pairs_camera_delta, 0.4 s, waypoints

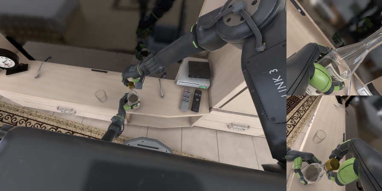R -61 -55 668, -1 47 88, -91 -37 19, 24, tips 14 27 124, 24 67 125, 6 66 124, -10 43 56, -22 42 51. L -51 16 812, 85 -46 26, 53 75 -39, 56, tips 15 -11 124, 22 -83 125, 4 -83 125, -13 -84 122, -27 -90 109. Camera 809, 0 -48 -88

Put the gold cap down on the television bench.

R: position x=+3 y=+1 z=+0 rotation rx=-0.4 ry=-4.0 rz=-8.5 grip=-14 thumb thumb_x=+1 thumb_y=+10 thumb_z=-2 index index_x=-2 index_y=-6 index_z=-2 middle middle_x=+1 middle_y=-4 middle_z=-1 ring ring_x=+0 ring_y=+0 ring_z=+0 little little_x=+1 little_y=-1 little_z=+1 | L: position x=+0 y=+0 z=-1 rotation rx=-0.6 ry=+0.3 rz=+0.0 grip=-14 thumb thumb_x=+3 thumb_y=-54 thumb_z=-20 index index_x=-1 index_y=+31 index_z=-6 middle middle_x=+0 middle_y=+16 middle_z=-3 ring ring_x=+1 ring_y=+8 ring_z=-1 little little_x=+0 little_y=+3 little_z=+1
